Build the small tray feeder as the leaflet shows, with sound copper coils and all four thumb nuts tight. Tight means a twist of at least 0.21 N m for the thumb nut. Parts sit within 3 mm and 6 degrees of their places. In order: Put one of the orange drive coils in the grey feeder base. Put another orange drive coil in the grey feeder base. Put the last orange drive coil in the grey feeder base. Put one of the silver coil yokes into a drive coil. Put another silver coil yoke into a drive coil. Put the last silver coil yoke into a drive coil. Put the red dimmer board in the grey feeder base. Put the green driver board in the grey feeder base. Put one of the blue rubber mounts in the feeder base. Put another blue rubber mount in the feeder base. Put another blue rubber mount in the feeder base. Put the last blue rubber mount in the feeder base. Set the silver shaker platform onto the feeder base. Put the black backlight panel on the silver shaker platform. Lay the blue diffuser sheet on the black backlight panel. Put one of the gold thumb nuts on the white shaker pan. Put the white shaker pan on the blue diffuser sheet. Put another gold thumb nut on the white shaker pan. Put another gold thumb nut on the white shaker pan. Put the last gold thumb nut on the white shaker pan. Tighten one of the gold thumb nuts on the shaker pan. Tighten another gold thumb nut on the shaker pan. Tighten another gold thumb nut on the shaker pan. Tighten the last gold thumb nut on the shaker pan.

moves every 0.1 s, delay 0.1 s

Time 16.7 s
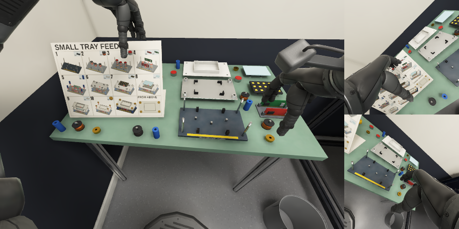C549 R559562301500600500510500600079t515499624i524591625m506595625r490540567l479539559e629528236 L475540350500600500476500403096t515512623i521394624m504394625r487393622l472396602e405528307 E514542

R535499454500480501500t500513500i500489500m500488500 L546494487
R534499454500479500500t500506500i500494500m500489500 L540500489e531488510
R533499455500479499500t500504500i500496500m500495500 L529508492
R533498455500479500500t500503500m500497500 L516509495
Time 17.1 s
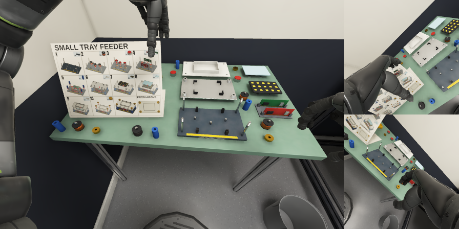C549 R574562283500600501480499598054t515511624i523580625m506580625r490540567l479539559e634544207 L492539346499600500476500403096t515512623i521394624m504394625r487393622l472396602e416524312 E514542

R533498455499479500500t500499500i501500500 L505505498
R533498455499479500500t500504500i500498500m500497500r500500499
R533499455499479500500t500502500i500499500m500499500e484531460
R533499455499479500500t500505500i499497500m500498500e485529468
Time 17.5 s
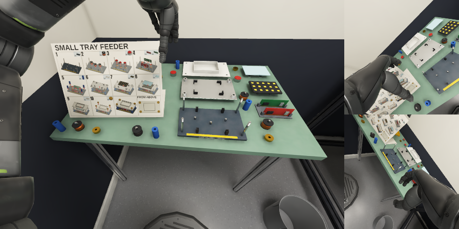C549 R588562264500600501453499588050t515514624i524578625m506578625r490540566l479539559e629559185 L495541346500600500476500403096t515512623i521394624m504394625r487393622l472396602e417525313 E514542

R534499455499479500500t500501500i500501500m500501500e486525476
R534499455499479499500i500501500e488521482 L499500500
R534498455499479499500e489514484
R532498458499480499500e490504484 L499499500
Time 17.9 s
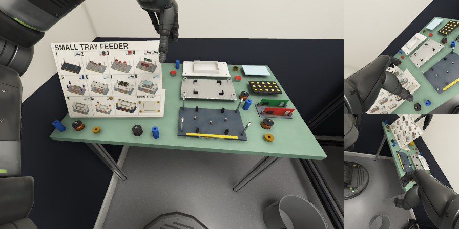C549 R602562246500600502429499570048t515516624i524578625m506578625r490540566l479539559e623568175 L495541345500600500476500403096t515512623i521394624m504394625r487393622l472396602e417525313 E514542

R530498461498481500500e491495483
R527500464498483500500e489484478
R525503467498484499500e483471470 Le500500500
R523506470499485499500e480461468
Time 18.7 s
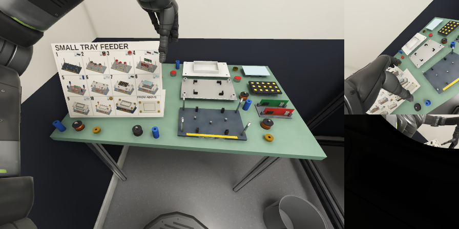C549 R622569220500600501405500531048t515516624i524578625m506579625r490540566l479539559e611552157 L495541345500600500476500403096t515512623i521394624m504394625r487393622l472396602e417525313 E514542

R504551496500480500500e497481498
R500547500500483499500e501478503
R499537500500487499500e503480506
R499519500e502489504
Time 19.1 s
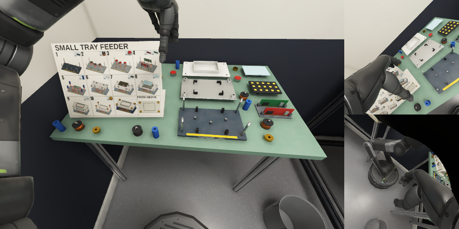C549 R625592216500600500400500502048t515516624i524578625m506579625r490540566l479539559e610542157 L495541346500600500476500403096t515512623i521394624m504394625r487393622l472396602e417525313 E514542

R499505501501498500500
hold
hold
hold
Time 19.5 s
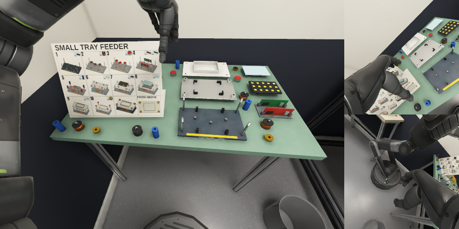C549 R625595217500600500400500498048t515516624i524578625m506579625r490540566l479539559e610541157 L495541345500600500476500403096t515512623i521394624m504394625r487393622l472396602e417525313 E514542

hold
hold
R498497501 L498500501
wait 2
L499499501
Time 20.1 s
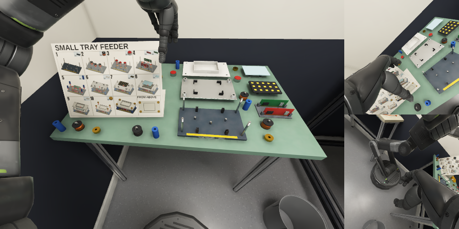C549 R625595217500600500400500498048t515516624i524578625m506579625r490540566l479539559e610541157 L495541346500600500476500403096t515512623i521394624m504394625r487393622l472396602e417525313 E514542

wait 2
B500499503
B501498511
B502497522
B504495532
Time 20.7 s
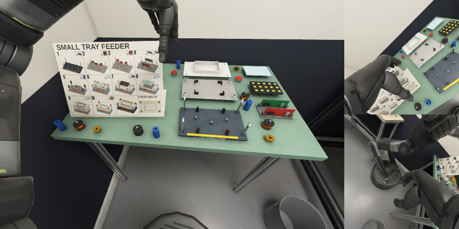C549 R625595217500600501400500498048t515516624i524578625m506579625r490540566l479539559e611541158 L495541346500600500476500403096t515512623i521394624m504394625r487393622l472396602e416525313 E514542

B505493541
B506492550
B506491557
R499499501 B507490564
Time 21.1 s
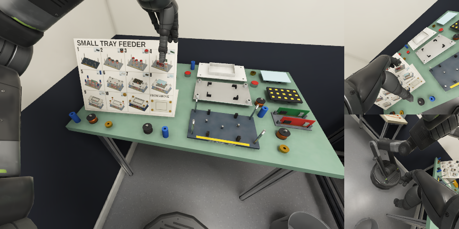C549 R625595217500600501400500498048t515516624i524578625m506579625r490540566l479539559e612541160 L495541346500600500476500403096t515512623i521394624m504394625r487393622l472396602e415525311 E514542

B508490570
B509489575
B509488578
B509487581
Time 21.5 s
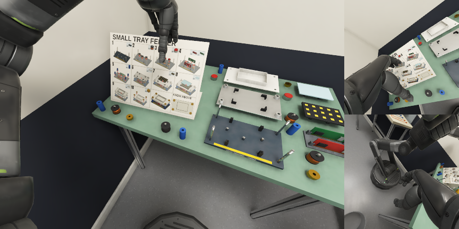C549 R625595217500600501400500498048t515516624i524578625m506579625r490540566l479539559e610541157 L495541346500600500476500403096t515512623i521394624m504394625r487393622l472396602e417525313 E514542

B509488580
B510488580
L498500501 B510488579
B509488575
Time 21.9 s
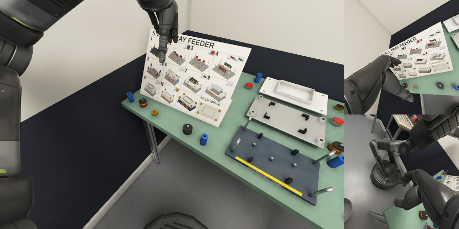C549 R625595217500600501400500498048t515516624i524578625m506579625r490540566l479539559e610541157 L495541346500600500476500403096t515512623i521394624m504394625r487393622l472396602e417525313 E514542

B508489570
B507490565
B506491558
B505492550
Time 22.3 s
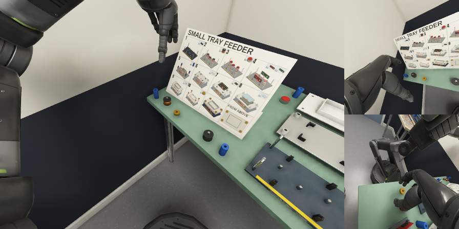C549 R625595217500600500400500498048t515516624i524578625m506579625r490540566l479539559e612541159 L495541346500600500476500403096t515512623i521394624m504394625r487393622l472396602e415525311 E514542

B505494541
B504495532
B502496522
B501498511
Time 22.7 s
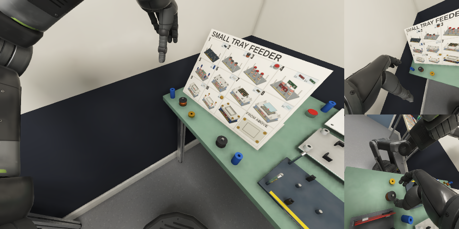C549 R625595217500600500400500498048t515516624i524578625m506579625r490540566l479539559e611541157 L495541346500600500476500403096t515512623i521394624m504394625r487393622l472396602e416525312 E514542

hold
hold
hold
hold
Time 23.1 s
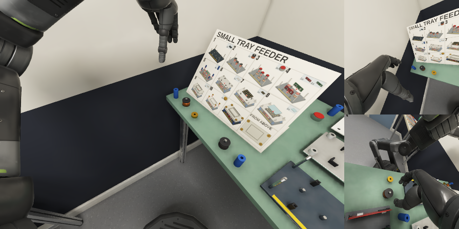C549 R625595217500600500400500498048t515516624i524578625m506579625r490540566l479539559e610541157 L495541346500600500476500403096t515512623i521394624m504394625r487393622l472396602e417525313 E514542

hold
E494500
E475499
E446498
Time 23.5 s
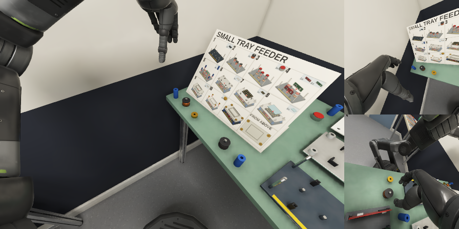C549 R625595218500600500400500497048t515516624i524578625m506579625r490540566l479539559e611541158 L494541346500600500478500403096t515512623i521394624m504394625r487393622l472396602e416525312 E513542

E413497
E383497
E361496
E346496
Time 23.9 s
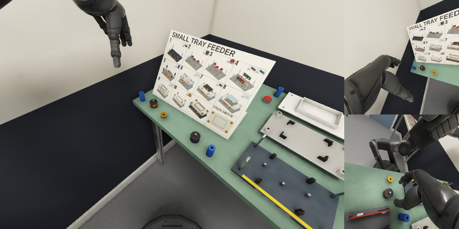C548 R620595265500600500408500460048t515516624i524578625m506579625r490540566l479539559e629542204 L451541335500600500515500401096t515512623i521394624m504394625r487393622l472396602e391525276 E492541

E343495
E348496
E363496
E388497
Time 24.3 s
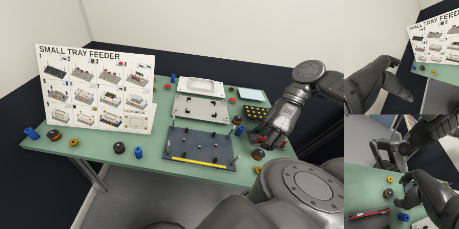C545 R572596331499600500452500412048t515516624i524578625m506579625r490540566l479539559e617543289 L396543283500600500573500431096t515512623i521394624m504394625r487393622l472396602e385526199 E453540

E419498
E453499
hold
hold
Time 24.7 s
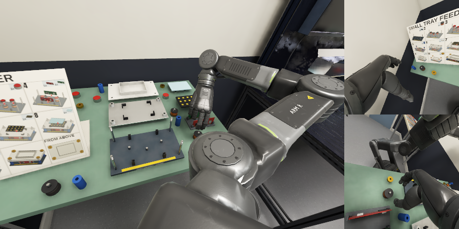C542 R535597349499600500483500401048t515516624i524578625m506579625r490540566l479539559e591544324 L384543246500600500591500459096t515512623i521394624m504394625r487393622l472396602e401527163 E434540

hold
hold
hold
hold
R502510498
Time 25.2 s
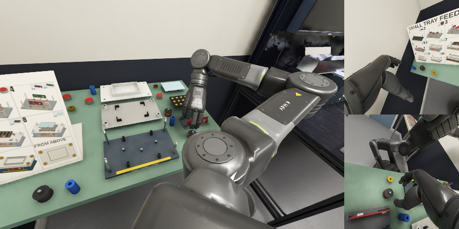C542 R531597350499600500486500401048t515516624i524578625m506579625r490540566l479539559e588544326 L383544243500600500592500461096t515512623i521394624m504394625r487393622l472396602e403527160 E433540

R504522498
R505529498500501499500
R504531498t500503500i500497500m500497500
R502528498501501500500t500505500i500495500m500495500
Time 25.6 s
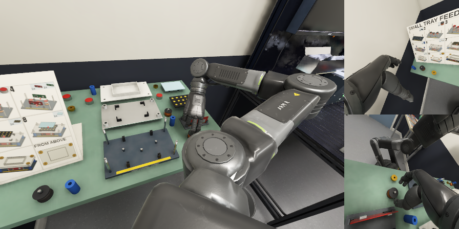C542 R533609350500600499485500401047t515516624i524578625m506578625r490540566l479539559e588544326 L383544243500600500592500461096t515512623i521394624m504394625r487393622l472396602e403527160 E433540

R501523499i500495500m500495500
R500515499t500504500i500495500m500495500
R499508499t500504500i500495500m500495500
R499503499t500504500i500495500m500495500
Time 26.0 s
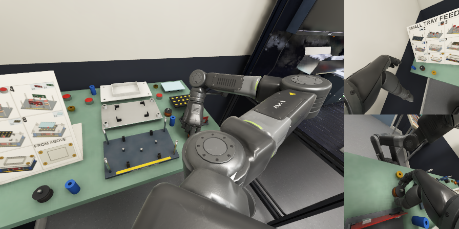C542 R534616350500600500485500401037t515521624i524572625m506572625r490540566l479539559e588545327 L383544243500600500592500461096t515512623i521394624m504394625r487393622l472396602e403527160 E433540

Rt500504500i500495500m500495500
R500499500t500504500i500498500m500495500
Rt500503499m500498499
Rt500510498i499496499m500496498r500501498l500500498
Rt501516496i499492498m500494497r500500497
Rt501517496m500493497r500500497l501500497
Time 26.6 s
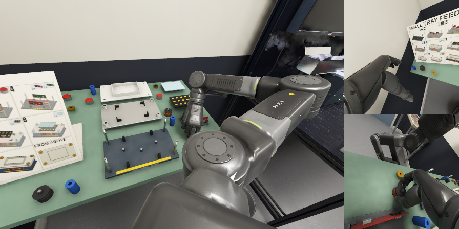C542 R534616350500600500485500401030t515524624i524569626m506568625r490540566l479539559e588545327 L383544243500600500592500461096t515512623i521394624m504394625r487393622l472396602e403527160 E433540

Rt501517496i499491498m500491498r500500497
Rr500500497l501501498
R498494498r500500497l500500498
R496486498m500492497r500500497l500500498
R489479495
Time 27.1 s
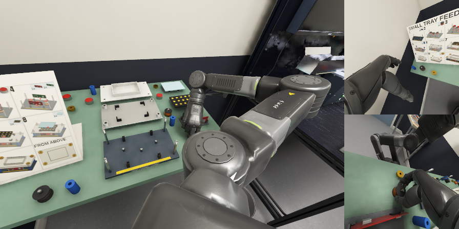C542 R533615349500600500485500401028t515525624i524568625m506568626r490540561l479540555e588545327 L383544243500600500592500461096t515512623i521394624m504394625r487393622l472396602e403527160 E433540

R478475492r500501497l500501498
R467474488
R461475486
R457476484r500501499l500501498e483507521
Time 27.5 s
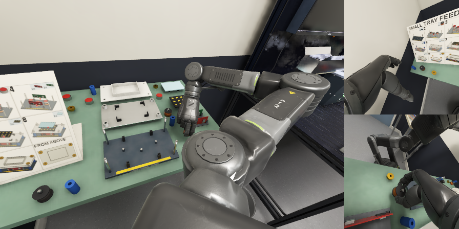C542 R523605346500600501485501401028t515525624i524568625m506568626r490541558l478541553e585545331 L383544243500600500592500461096t515512623i521394624m504394625r487393622l472396602e403527160 E433540

R456477484
R456479484
R455484483r499501499
R461498485
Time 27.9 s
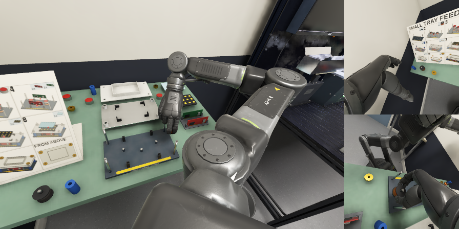C542 R506597340500600501485501401028t515525624i524568625m506567625r490542557l478542551e575548341 L383544243500600500592500461096t515512623i521394624m504394625r487393622l472396602e403527160 E433540

R473518490
R486528494
R495527497
R500518499
